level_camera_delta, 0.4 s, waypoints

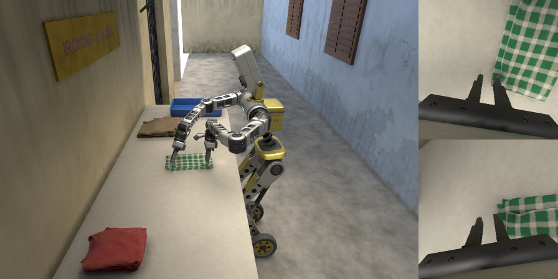R -217 851 1410, -32 85 -43, -23 37 90, 24. L -15 847 1423, -13 98 -13, -10 12 99, 24. Base. Camera 923, 0 45 89, 100 1 0

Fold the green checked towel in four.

R500489500500500500500 L500489500500500500500 B500500500
